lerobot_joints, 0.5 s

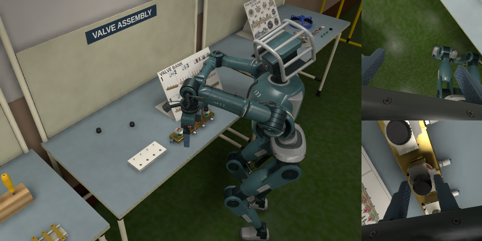R joints 86 24 -84 104 88 -95 -149, 411 -47 894, 0 0 -100, -75 66 0, 38. L joints -9 136 19 78 134 -103 5, 395 427 1189, 0 0 -100, 0 -100 0, 110. Torso joints 321. Base. Camera 280 1315 2039, 12 -74 -66, -99 -16 0
{"right_j1.pos": 85.9, "right_j2.pos": 24.0, "right_j3.pos": -84.2, "right_j4.pos": 104.4, "right_j5.pos": 87.6, "right_j6.pos": -95.2, "right_j7.pos": -148.8, "right_grip.pos": 34, "left_j1.pos": -9.2, "left_j2.pos": 135.9, "left_j3.pos": 19.3, "left_j4.pos": 78.4, "left_j5.pos": 134.1, "left_j6.pos": -102.6, "left_j7.pos": 5.4, "left_grip.pos": 100, "t1.pos": 321.4, "forward.pos": 0.0, "left.pos": 0.0, "turn_left.pos": 0.0}

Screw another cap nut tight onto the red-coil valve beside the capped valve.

{"right_j1.pos": 85.8, "right_j2.pos": 24.0, "right_j3.pos": -84.5, "right_j4.pos": 104.2, "right_j5.pos": 87.4, "right_j6.pos": -95.0, "right_j7.pos": -166.7, "right_grip.pos": 34, "left_j1.pos": -9.1, "left_j2.pos": 135.7, "left_j3.pos": 19.2, "left_j4.pos": 78.7, "left_j5.pos": 134.0, "left_j6.pos": -102.4, "left_j7.pos": 5.6, "left_grip.pos": 100, "t1.pos": 322.8, "forward.pos": 0.1, "left.pos": 0.0, "turn_left.pos": 0.0}
